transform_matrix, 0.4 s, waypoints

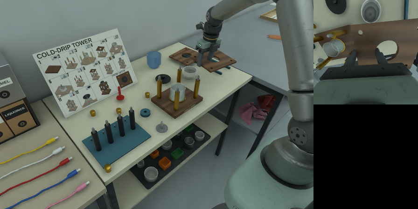R 564 -208 165, 6 1 -100, -13 -99 -2, 55. Base. Camera 30 561 690, 57 -49 -66, -65 -76 1
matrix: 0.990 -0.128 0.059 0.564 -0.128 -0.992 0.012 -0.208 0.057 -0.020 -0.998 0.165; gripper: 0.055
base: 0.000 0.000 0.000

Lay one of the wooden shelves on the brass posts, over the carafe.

matrix: 0.999 -0.037 0.023 0.569 -0.037 -0.999 0.008 -0.068 0.023 -0.009 -1.000 0.198; gripper: 0.045
